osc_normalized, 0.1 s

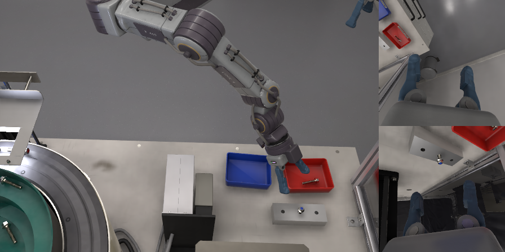R 571 -123 143, 67 -7 -74, 4 100 -5, 72. L 459 242 385, 0 0 -100, 0 100 0, 72. Base. Camera 698 -642 975, -42 44 -80, 72 69 0

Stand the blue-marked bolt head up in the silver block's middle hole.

[0.000, 0.000, 0.000, 0.000, 0.000, 0.000, -1.00, 0.000, 0.000, 0.000, 0.000, 0.000, 0.000, -1.00, 0.000, 0.000, 0.000]
